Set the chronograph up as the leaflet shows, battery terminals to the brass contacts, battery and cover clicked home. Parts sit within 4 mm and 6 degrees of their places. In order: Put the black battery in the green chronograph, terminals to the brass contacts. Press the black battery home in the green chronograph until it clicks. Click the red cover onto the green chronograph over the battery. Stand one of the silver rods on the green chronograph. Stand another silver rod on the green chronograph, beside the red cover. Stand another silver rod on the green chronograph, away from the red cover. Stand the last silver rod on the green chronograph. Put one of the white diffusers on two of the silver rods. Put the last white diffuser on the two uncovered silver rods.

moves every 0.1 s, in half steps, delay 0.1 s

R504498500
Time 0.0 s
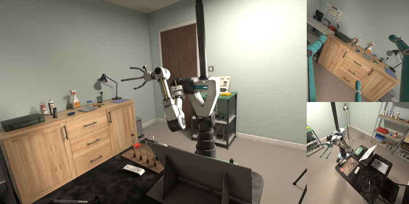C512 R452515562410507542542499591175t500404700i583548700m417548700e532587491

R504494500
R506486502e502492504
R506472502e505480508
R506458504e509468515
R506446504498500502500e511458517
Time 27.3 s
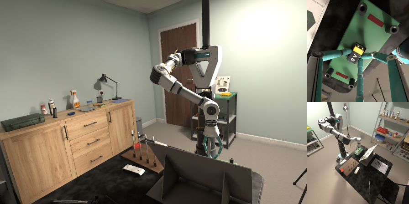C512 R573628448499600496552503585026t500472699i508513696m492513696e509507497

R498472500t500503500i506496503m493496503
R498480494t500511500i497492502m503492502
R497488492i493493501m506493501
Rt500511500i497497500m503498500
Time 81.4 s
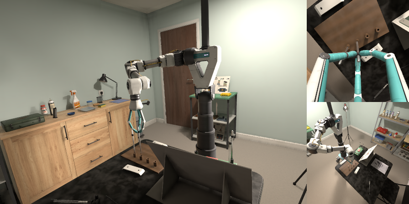C512 R470589482500600499483499401009t500490698i510506699m491505699e460492569

R585440471e503480466
R611454461e506484446
R630466456e512492429
R638478453e516500419
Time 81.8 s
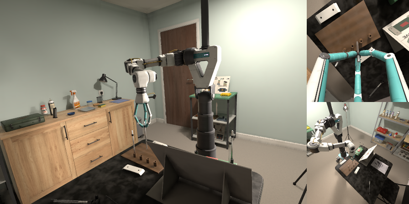C512 R485581476499600500483500401009t500490698i510506699m491505699e460489562

R642486453t500509497i486492494m515493494e521502413
R644494451500498498500
R644500453
R642502451
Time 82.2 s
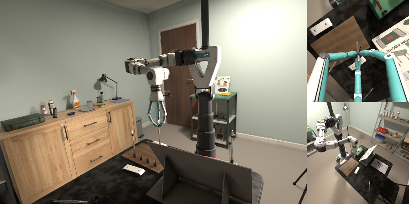C512 R507580468500600500484500401009t500490698i510506699m491506699e464490547

R636504449
R629504448
R620504453e549514414
R608504456e548508422
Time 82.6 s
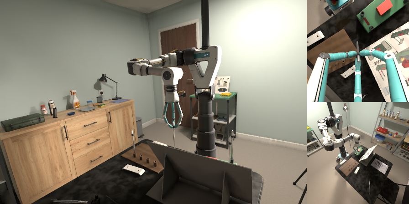C512 R527581460500600500484500401009t500490698i510506699m491506699e472493531

R593504461498500500500
R579504466
R564506471
R548508478
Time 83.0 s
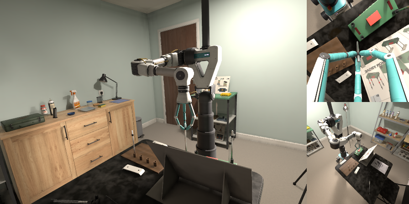C512 R540582454500600500484500401009t500490698i510506699m491506699e479494520

R535508485
R521506492i485493494
hold
hold
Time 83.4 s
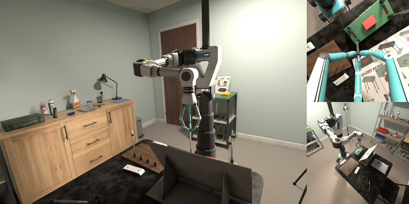C512 R544583452500600499484500401009t500490698i510506699m491506699e482496517

hold
hold
R506502502496500502500
R508504503494500502500
R508508505494500502500
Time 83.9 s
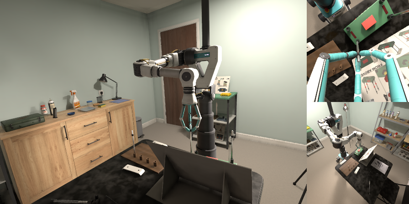C512 R545583452500600498484498401009t500490698i510506699m491506699e482496517

R506510502
R504512502
R504512500
R502512500
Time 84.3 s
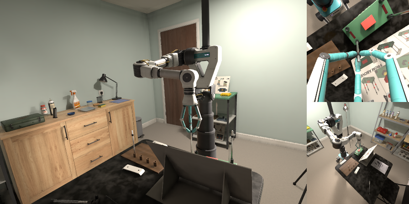C512 R545585453500600496484496401009t500490698i510506699m491506699e482497518

R502512500
R502512500
R502512500
R502512500
